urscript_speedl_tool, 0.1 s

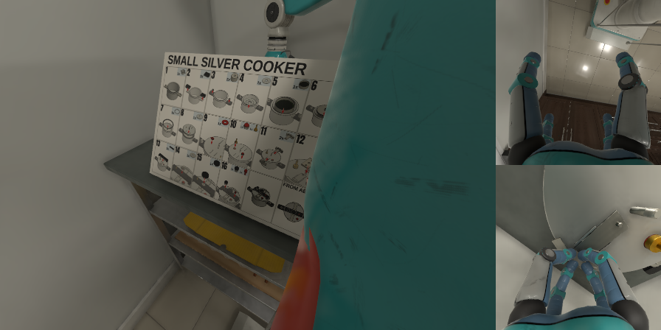R 90 163 639, 0 100 0, -91 0 42, 15, tips 0 -14 122, 8 0 122, 0 15 121, -9 0 122. L -344 141 -232, 0 100 0, 87 0 50, 126, tips 0 73 123, 73 0 123, 0 -73 123, -73 0 123. Base. Head -60 38. Camera 295, 0 62 79, 100 0 0

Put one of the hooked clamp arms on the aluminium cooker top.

speedl(in_tool([0.000, 0.000, 0.000, 0.00, 0.00, 0.00]), a=5) # right
rq_move(251) # right
set_thumb([-0.010, -0.060, 0.030]) # right
set_index([0.080, 0.000, 0.040]) # right
set_middle([-0.030, 0.080, 0.050]) # right
set_ring([-0.080, 0.000, 0.040]) # right
speedl(in_tool([0.000, 0.000, 0.000, 0.00, 0.00, 0.00]), a=5) # left
rq_move(0) # left
set_thumb([0.000, 0.000, 0.000]) # left
set_index([0.000, 0.000, 0.000]) # left
set_middle([0.000, 0.000, 0.000]) # left
set_ring([0.000, 0.000, 0.000]) # left
set_base([0.000, 0.000, 0.00])
set_head([0.00, 0.00])
